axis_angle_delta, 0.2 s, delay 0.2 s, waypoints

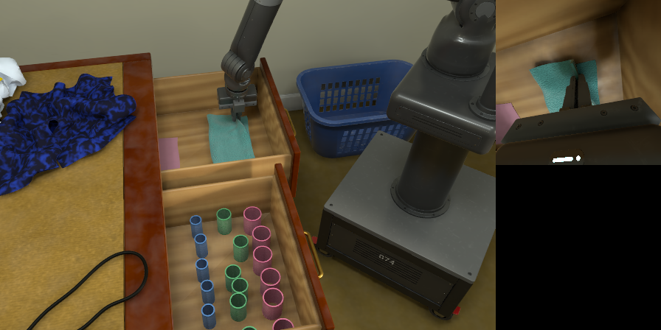R 559 288 33, 15 -14 -98, -71 -70 0, 3. Camera -87 1171 977, 39 -57 -73, -83 -56 0

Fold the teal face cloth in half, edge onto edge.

position: -0.8 0.4 2.6; rotation: -0.04 0.94 -0.33 4.7; gripper: 0.0
